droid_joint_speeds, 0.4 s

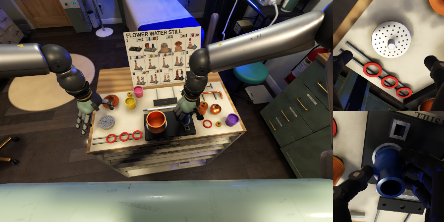R joints 106 23 -124 110 -57 5 59, 464 -98 940, -2 4 -100, -44 90 4, 46, tips 0 -31 145, 23 23 145, 0 33 147, -23 24 146. L joints 109 54 -125 116 -68 1 -73, 460 302 959, 0 0 -100, 75 -66 0, 103, tips 0 62 145, 23 -99 133, 0 -59 147, -23 -99 132. Torso joints 805. Base. Head -1 57. Camera 125 0 1518, 54 -1 -84, -1 -100 0

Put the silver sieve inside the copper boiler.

[0.22, 0.06, 0.06, 0.12, -0.08, 0.18, 0.07, 0.51, 0.000, -0.022, 0.000, 0.000, 0.033, 0.002, 0.000, 0.017, 0.000, 0.000, 0.030, 0.003, 0.00, 0.00, 0.00, 0.00, 0.00, 0.00, 0.00, 0.38, 0.000, -0.019, 0.002, 0.000, 0.000, 0.000, 0.000, 0.034, 0.001, 0.000, 0.000, 0.000, -0.001, 0.000, 0.000, 0.000, 0.00, 0.00]
